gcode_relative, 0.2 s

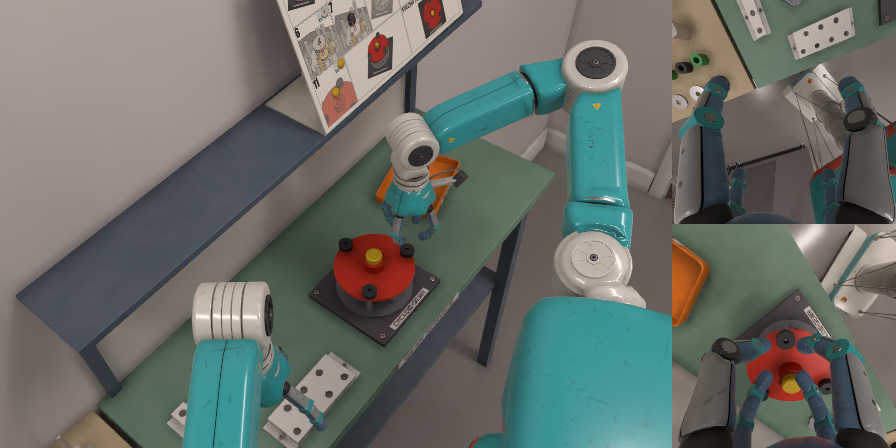R 325 -443 152, -1 0 -100, 29 96 0, 39, tips 0 -26 123, 26 0 123, 0 26 123, -26 0 123. L 419 17 323, 0 0 -100, 0 -100 0, 126, tips 0 73 123, 73 0 123, 0 -73 123, -73 0 123. Camera 197 328 1100, 21 -61 -77, -96 -27 -5

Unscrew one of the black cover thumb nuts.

T1 G91 G1 X0.6 Y1.7 Z-7.8 A0.0 B0.0 C0.0 S39.3
